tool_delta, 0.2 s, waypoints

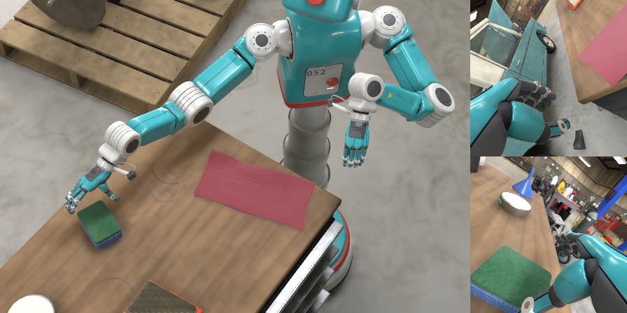R -322 1451 885, -2 90 -44, -86 -24 -44, 63, tips 10 -21 74, 14 83 74, 3 83 75, -8 83 72, -20 79 59. L 235 1432 998, -5 98 -17, 21 18 96, 26, tips 10 -13 82, 14 -49 83, 3 -49 83, -9 -49 80, -18 -50 72. Camera 1522, -1 82 57, 100 1 0

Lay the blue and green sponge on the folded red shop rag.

R499499510500501500500t500502501i500496503m500496503r500496503l501497503 L500500500500500500501t500500500i500500500l499500500
